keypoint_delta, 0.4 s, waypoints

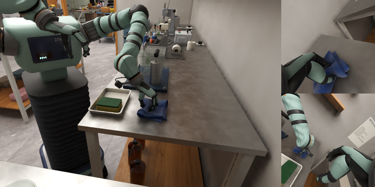R -199 171 568, 28 96 -4, 89 -27 -35, 52, tips 13 7 105, 18 72 105, 4 71 106. L 39 406 607, 1 100 -1, -96 1 30, 13, tips 13 -24 105, 17 -50 105, 3 -51 105. Camera 427, 1 48 88, 100 -3 0

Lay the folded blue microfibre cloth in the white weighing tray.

R501500500495502501503500498t500499500i500500500m500499500 L499475501511500498484501503t501488496i500507498m500503499
